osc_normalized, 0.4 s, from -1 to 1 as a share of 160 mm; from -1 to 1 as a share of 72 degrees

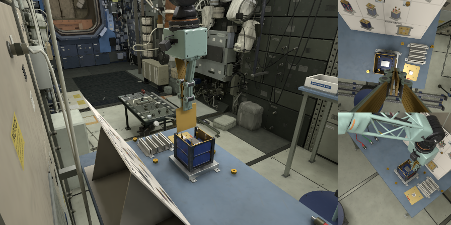R 868 -323 1044, -5 0 -100, 0 -100 0, 1. Camera 1262 250 1327, -45 -79 -42, -87 50 -1

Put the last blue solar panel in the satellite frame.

[-0.003, 0.000, -0.029, -0.001, -0.030, 0.000, 1.00]
